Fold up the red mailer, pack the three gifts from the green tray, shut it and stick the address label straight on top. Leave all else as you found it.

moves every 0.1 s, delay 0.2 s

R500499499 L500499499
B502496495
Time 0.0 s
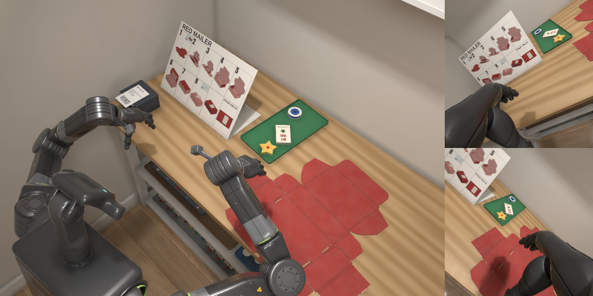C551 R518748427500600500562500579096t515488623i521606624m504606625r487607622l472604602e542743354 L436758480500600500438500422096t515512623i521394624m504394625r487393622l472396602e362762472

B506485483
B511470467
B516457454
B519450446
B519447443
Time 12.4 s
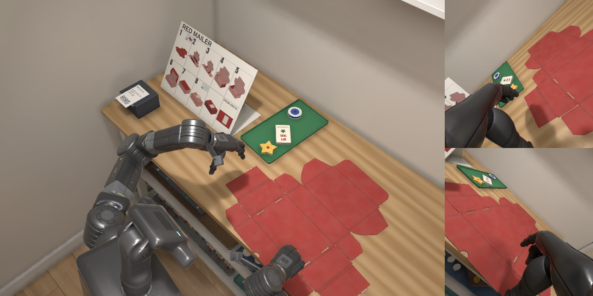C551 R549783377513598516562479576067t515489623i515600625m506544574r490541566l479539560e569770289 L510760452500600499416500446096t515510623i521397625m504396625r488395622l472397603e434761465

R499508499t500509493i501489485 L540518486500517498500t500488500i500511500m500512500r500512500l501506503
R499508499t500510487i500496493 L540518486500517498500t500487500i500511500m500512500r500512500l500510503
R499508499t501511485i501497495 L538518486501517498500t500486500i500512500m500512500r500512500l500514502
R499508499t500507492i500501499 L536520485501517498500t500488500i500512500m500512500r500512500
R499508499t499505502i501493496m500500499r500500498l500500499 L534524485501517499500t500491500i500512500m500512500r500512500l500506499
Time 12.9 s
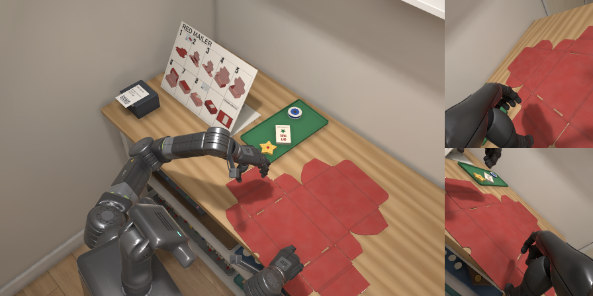C551 R549788377513598516562479576035t516510616i516579610m506544574r490541566l479539560e568772287 L532771445502600500403502476056t515488624i521418626m504417625r488417622l473412610e446765462

R499508499t499498501i500499499m499500500r500499500l499500500 L531529486500517499500t500491500i500512500m500512500r500512500l500507499
R499507499t499502499i500497499m500500499l500500499 L528533488500516499500t500491500i500506500m500505500r500505500l500510500
R499507499t501511493i501493498m500500498r500500498l500500498 L526535488500516499500t500497500i500505500m500505500r500505500l500511500
R499507499t501502495i500501500m500500501r500501500l501500500 L525535487500516500500t500497500m500503500l500504500
R499506499t500501499i500498500m500500501r500500499 L521528489500513499500t500495498i500505499m500503499l500504500
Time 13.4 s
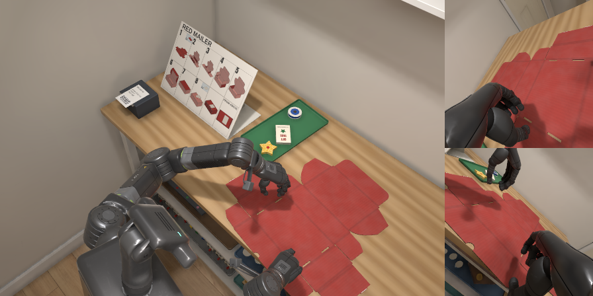C551 R549793377513598516562479576028t515516611i516575607m506544574r490540566l478539559e567774285 L549785438503600500400503506025t515473625i521434626m504433625r488432622l473428609e456772456

R499505500t500495499i499505501r500500501 L516522491500510499500t500499500i500501500m500501500
R498503500l500500501 L509511495t500499500
L502504498500502500500i500498500
hold
hold
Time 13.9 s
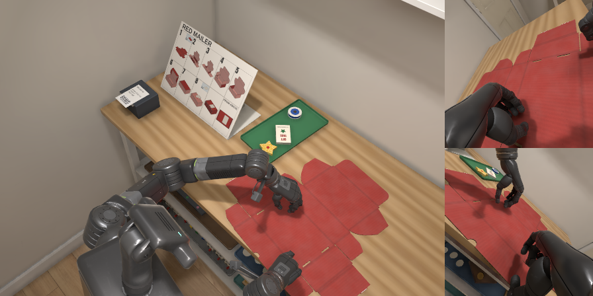C551 R549796377513598516562480576026t516518607i516575607m506544574r490540566l479539559e566776285 L558797433503600499403503524020t515471624i521437625m504435625r488435622l472433610e461776452

hold
hold
hold
L499497499
R499498500
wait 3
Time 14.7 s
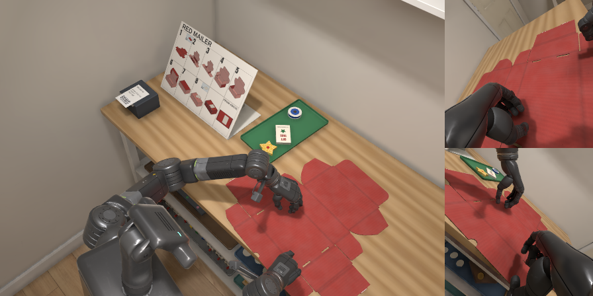C551 R549796377513598516562479576027t516517607i516576607m506544574r490540566l479539560e566776285 L557797433503600499403503524020t515471624i521436625m504435625r488435622l472433610e461776452

L499502500
L500508500
L500513500
L500514499
L499512499
L499510499
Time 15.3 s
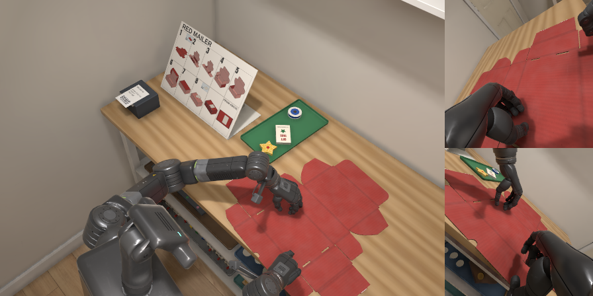C551 R549796377513598516562479576027t516517607i516576607m506544574r490540566l479539560e566776285 L558801433503600499403503524020t515471624i521436625m504435625r488435622l472433610e460777452

hold
L499508500
hold
L499507500t501500501
L499506500
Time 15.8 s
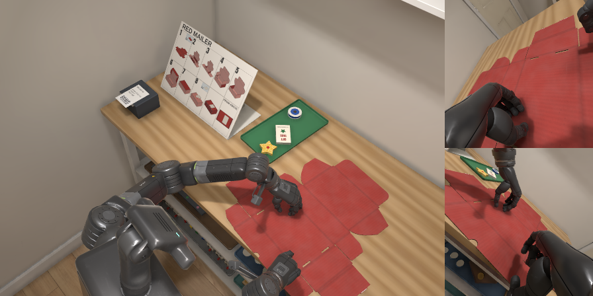C551 R548796377513598516562479576027t516517607i516576607m506544574r490540566l479539560e566776285 L558801433503600499403503524020t514471624i521436625m504435625r488435622l472433610e460777452

hold
L499506500
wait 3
R500501500501500499500 L499505500
R500503500
R499504500502500498500
R499505500502500498500
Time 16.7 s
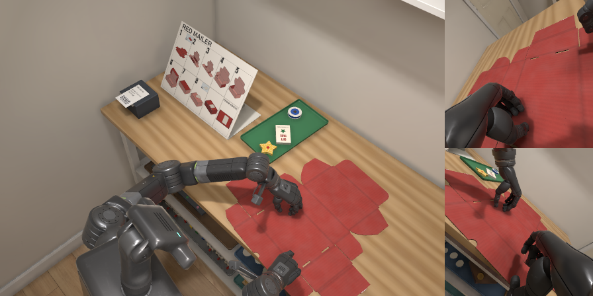C551 R549796377514598517561478576027t516517607i516576607m506544574r490540566l479539560e566776284 L558801433502600499403503524021t515471625i521436625m504435625r488435622l472433610e461777452

R500505500502500498500
R500505500502501498500
R500505500503501498500
R499506500
R500506500502500499500
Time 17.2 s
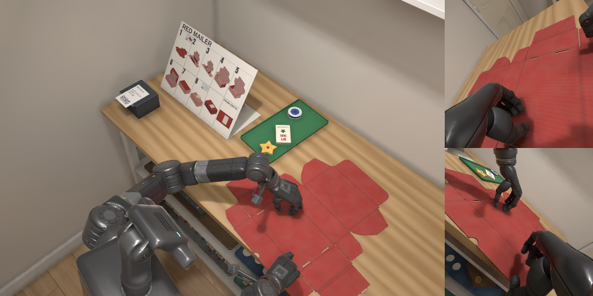C551 R549799377517597520561474575027t516517607i516576607m506544574r490540566l479539560e565778283 L558801433503600499403503524021t515471625i521436625m504435625r488435622l472433610e461777452

R500505500502500498500
R500506499502500498500
R499505499502500498500
R500505500502500498500 Lt500500499
R500505500502500499500
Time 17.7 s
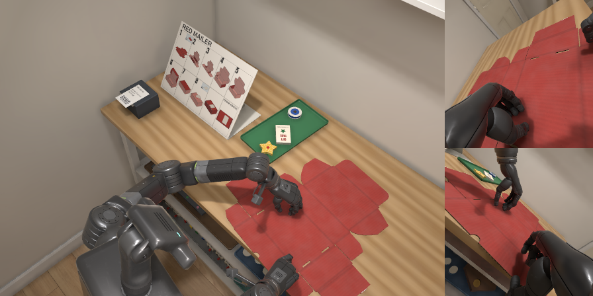C551 R549802378520595523560469574027t516517607i516576607m506544574r490540566l479539560e562781280 L558801433503600499403503524021t515471625i521436625m504435625r488435622l472433610e461777452

R500506500502500499500
R499505500502500498500e499501496 L498505499
R500505501
R501503502501500499500 L499505500t500499501
R502504503 L499506500
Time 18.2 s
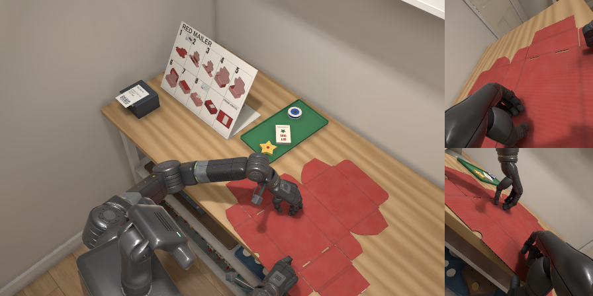C551 R549805378522594526560466573027t516517607i516576607m506544574r490540566l479539560e561782278 L558801433503600499403503524021t515471624i521436625m504435625r488435622l472433610e461777452

R503503503
R504502503
R504500503 L499506500
R504498504
R504498504
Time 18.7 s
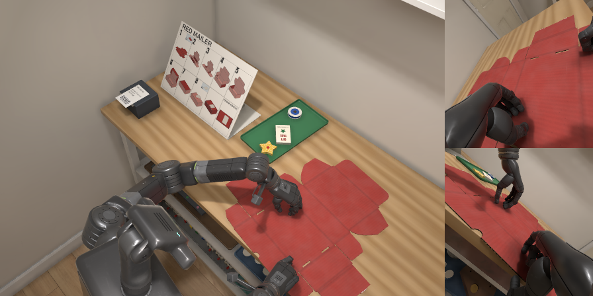C551 R551807379523594527559465572027t516517607i516576607m506544574r490540566l479539560e561783278 L558801433503600499403503524020t515471624i521436625m504435625r488435622l472433610e461777452

R503497503
R502495502 Lt501500501
R501493501
R501493501499500501500
R501492501
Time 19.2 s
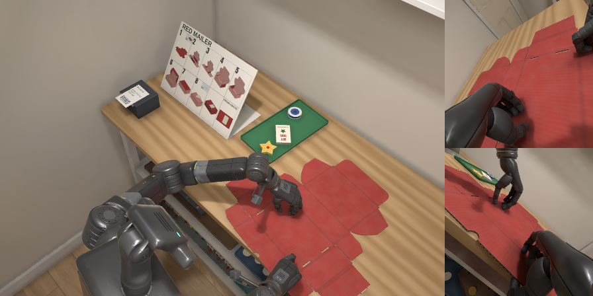C551 R553806381523593527559464572028t516517607i516576607m506544574r490540566l479539560e562782279 L558801433503600499403503524020t515471625i521436625m504435625r488435622l472433610e461777452

R501492501t500501499 Lt501500500
R500492501
R500493501 L498506500
R500493501
R501492501t501502499
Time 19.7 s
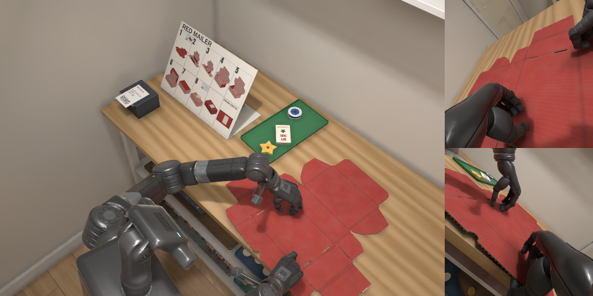C551 R553803381522594527559465573028t516517607i516576607m506544574r490540566l479539560e563781280 L558801433503600500403503524020t515470625i521436625m504435625r488435622l472433610e461777452

R501492501
R502492502 L499506499t500501500
R501492502
R502492502 Lt501502500
R502493502
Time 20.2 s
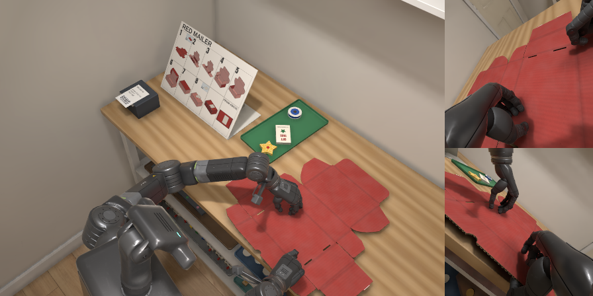C551 R554801381522594527559465573027t516517607i516576607m506544574r490540566l479539560e563779281 L558800433503600500403503524020t515470624i521436625m504435625r488435622l472433610e461777452

R502493503 L497507500
R502493503 L497507500i501500501
R502493503
R502493503500500500500 Lt500499500m500501500
R502493503 L497507499t500494499i500503499m500503499
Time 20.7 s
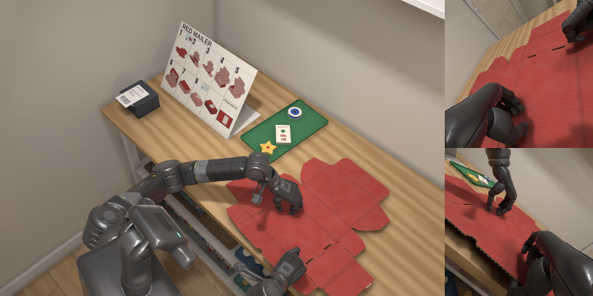C551 R555798382522594527559465573027t516517607i516576607m506544574r490540566l479539560e564778282 L558800433503600499403503524020t515470624i521436625m504435625r488435622l472433610e461777452

R502493503t500501498 Lt500493498
R501495502 Lt500495499m500501499
Rt500501498 Lt501497500i500502500
L498507500m500499500
hold
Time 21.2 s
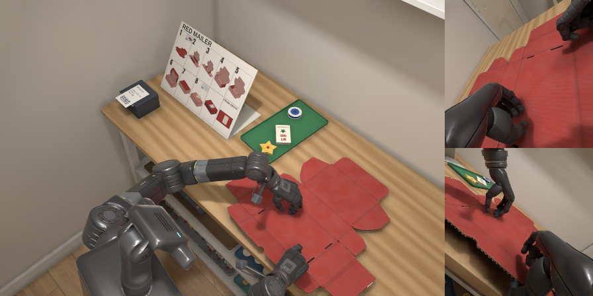C551 R556796383522594527559465573027t516518606i516576607m506544574r490540566l479539560e565777282 L558799433504600499403504524015t515467623i521436625m504438625r488435622l472433610e460777452

L498507499t500501500i500501499
Li500501500
L498506499t500502501m500499501
Rt500500499 Lt501501501
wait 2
L498508500t501502501
L498511500
L498513500
L498515500t500502500i500499500
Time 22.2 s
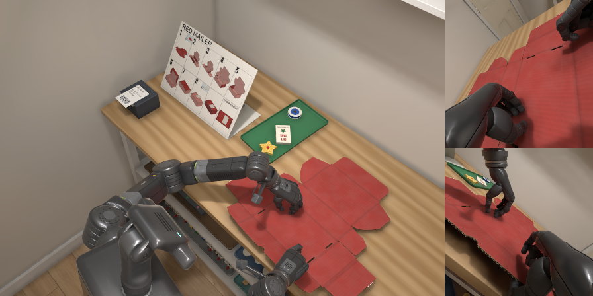C551 R556796383522594527559465573027t516518606i516576607m506544574r490540566l479539560e565777282 L558799433504600499403504524016t515467624i521437625m504436625r488435622l472433610e461777452

L497515500
L497515500t500502500
L497514500
Rt500500499 L498515500
L498515500t501499501i500501500m500501500
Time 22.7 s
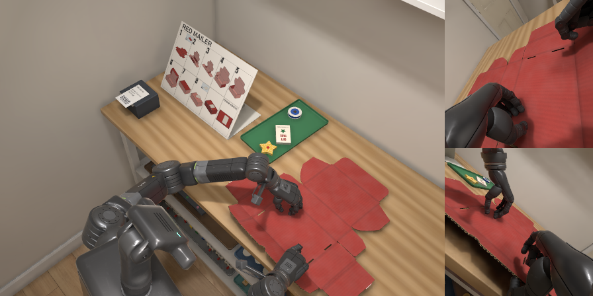C551 R556796383522594527559465573027t516518607i516576607m506544574r490540566l479539560e565777283 L558801433504600499403504524016t514468623i521437625m504436625r488435622l472433610e460778452

L498516500t501498500m500501499
L498516500t501497500i500502499
Lt501499501
L499517500t501500501i500501500
L499517500t500505502i500497501m500499501
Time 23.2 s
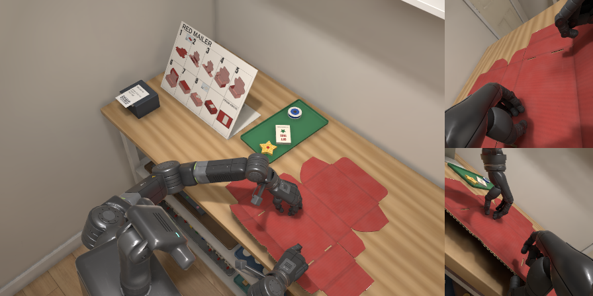C551 R556796383522594527559465573027t516517607i516576607m506544574r490540566l479539560e565777283 L558801433503600500403503524013t515465623i521439624m504437624r488435622l472433610e460778451

Lt500507502
hold
Lt501508502
Lt501509503i500498501
Lt501509503m500499500
R501498501 Lt501510503i500497501
R502497503e503495503
R504496504 Lt502511503
R505496505499501501500
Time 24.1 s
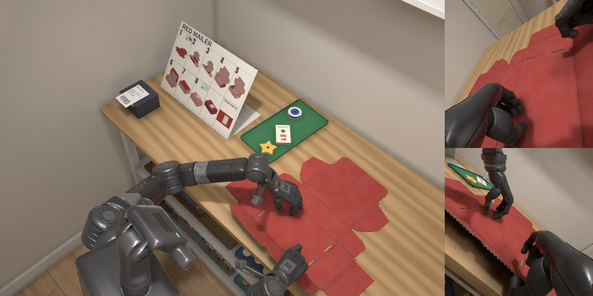C551 R556795383522594527559465573027t516517607i516576607m506544574r490540566l479539560e565777283 L558801433504600500403504525016t514467623i521436626m504436625r488435622l472433610e461778451

R505496505498501501500 Lt502512503
R505496505 Lt502513503i501499500
R505496505499500501500
R505497505498500501500 Lt503514503i500501499
R505497506498500501500
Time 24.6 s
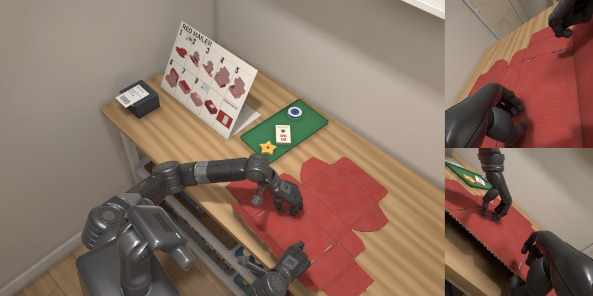C551 R558794385522594526560466573027t516517606i516576607m506544574r490540566l479539560e566775285 L558801433504600500403504525018t514468624i521434626m504435625r488435622l472433610e461778451

R506498506498501502500 Lt503514503
R506497506498501502500 Lt503515503
R506497505498500502500
R506498505498500501500 Lt504516503
R506498505498500501500
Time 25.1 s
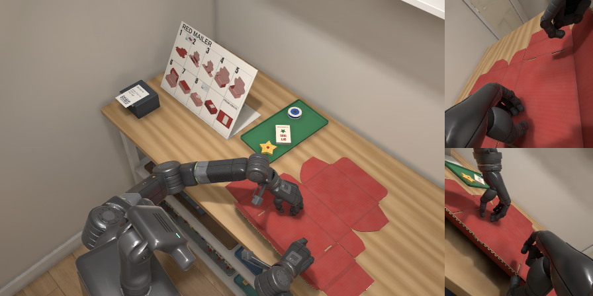C551 R560792387520595523561469573027t516517606i516576607m506544574r490540566l479539560e567774287 L558801433504600500403504525018t514468624i521435625m504435625r488435622l472433610e461778451

R506498506498500502500 Lt504517503
R506498506498500502500 L496519501
R505499506497500502500
R505499506 Lt504518502
R506499506498501501500
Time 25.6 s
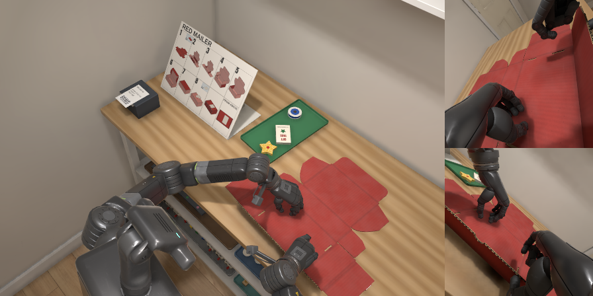C551 R562791389517596521561473574027t516517606i516576607m506544574r490540566l479539560e568772290 L559801433504600500403504525019t515469624i521435625m504435625r488435622l472433610e461778451

R506499506498501502500
R506499506498500502500 Lt504518502
R505500506498500502500
R505501505497500502500 Lt504518503
R505501505
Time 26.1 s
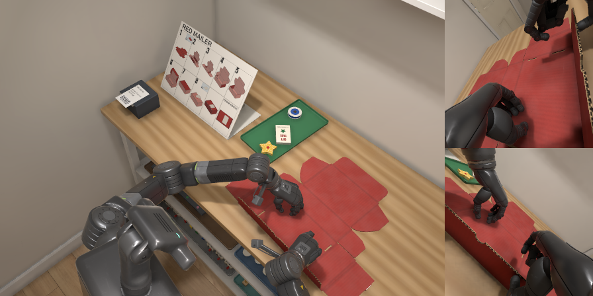C551 R565790391514597517562477575027t516517606i516576607m506544574r490540566l479539560e569771293 L559801433504600500403504525019t515470624i521435625m504435625r488435622l472433610e461778451

R505500506498500501500
R505501506498500502500t499501499
R506501506497500502500
R506502506497500502500
R506501506497500502500
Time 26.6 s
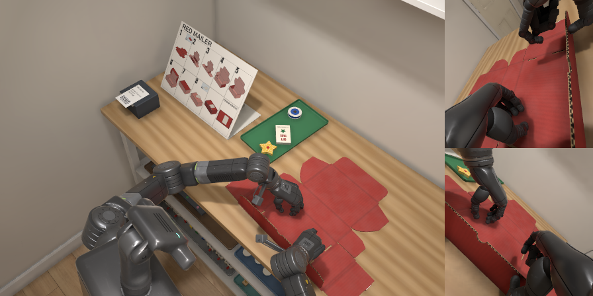C551 R567790393512598514563481576027t516517606i516576607m506544574r490540566l479539560e569770295 L559801433504600500403504525019t515469624i521435625m504435625r488435622l472433610e461778451

R505501505497500502500
R505502505498500502500 Lt504519502
R505503505498500502500
R506503505497501502500t500501499e501495505
R505503505497501502500
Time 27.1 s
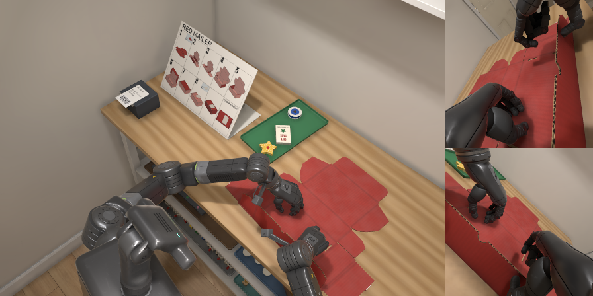C551 R569791395508599510563487577027t516517606i516576607m506544574r490540566l479539560e569769298 L559801433504600500403504525019t515469624i521435625m504435625r488435622l472433610e461778451

R505503505497500502500
R505503505
R504502505498500501500
hold
R501501501 Lt504518503
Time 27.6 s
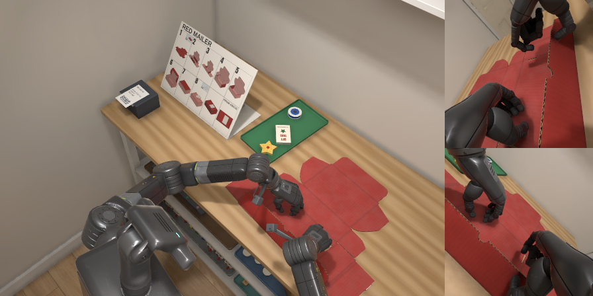C551 R572792397505600506564492577027t516517606i516576607m506544574r490540566l479539560e570767301 L559801433504600500403504524020t515470623i521435625m504435625r488435622l472433610e461778451

hold
hold
R495499496504500498500
R491496492507500495500
R488496489509500494500 Lt503518503
R488497488509500493500
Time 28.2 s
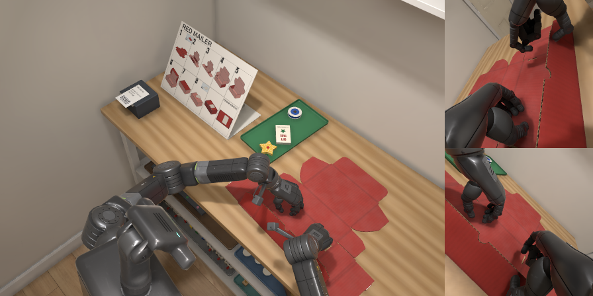C551 R571791396507599509563489576026t516518606i516576607m506544574r490540566l479539560e569768298 L559801433504600499403504525020t516470623i521435625m504435625r488435622l472433610e461778451

R487498488508500493500t500499500
R488498490507500494500
R492499494505500496500t499499500
Lt503517503
hold
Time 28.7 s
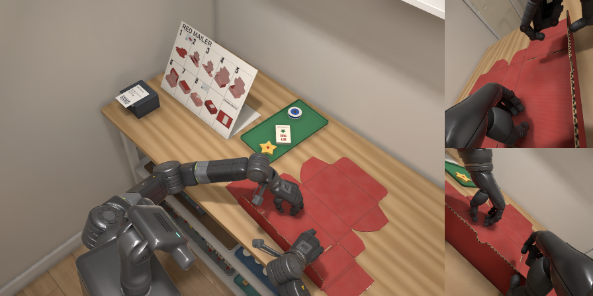C551 R565789391518596522561471574027t516518606i516576607m506544574r490540566l479539560e568771291 L559801433504600500403504524020t516470624i521435625m504435625r488435622l472433610e461778451

hold
hold
hold
R501501501
hold
Lt502518503
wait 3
Rt500499500
hold
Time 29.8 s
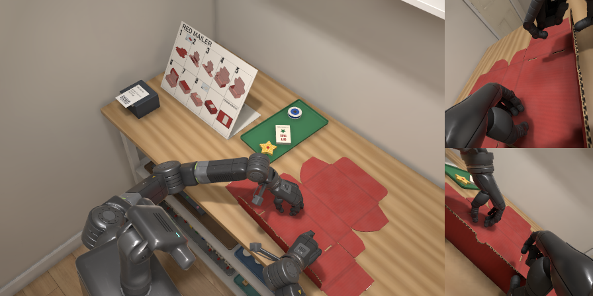C551 R565789391519595524561469573027t516517606i516576607m506544574r490540566l479539560e568772290 L559801433504600500403504525019t515469624i521435625m504435625r488435622l472433610e461778451

hold
hold
Rt500500499
Rt500501499
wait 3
R497501499
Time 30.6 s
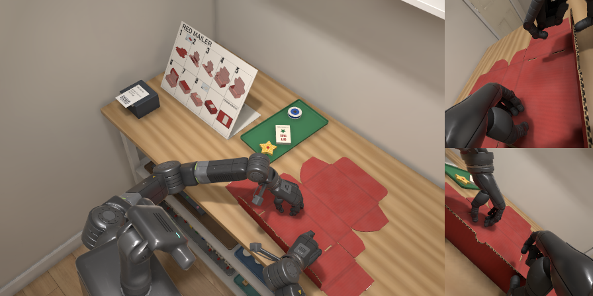C551 R565789391519595524561469573027t516517606i516576607m506544574r490540566l479539560e568772290 L559801433504600500403504525019t515470624i521435625m504435625r488435622l472433610e461778451

R493502496500500499500
R491503495
R492503495501500499500
R492503495501500499500
R492505495501500499500t500499500
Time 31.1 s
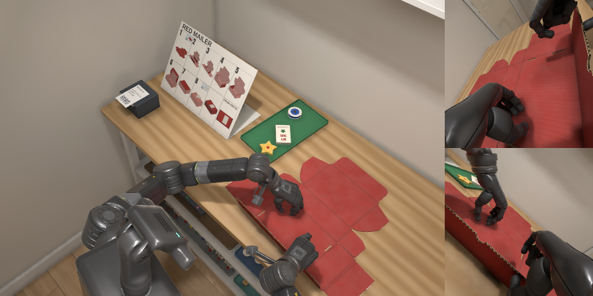C551 R562790389520595524561468573027t516518606i516576607m506544574r490540566l479539560e567773289 L559801433504600500403504525019t515470624i521435625m504435625r488435622l472433610e461778451

R492506495
R493506496501500499500e500501495
R496503498
hold
Lt503518502
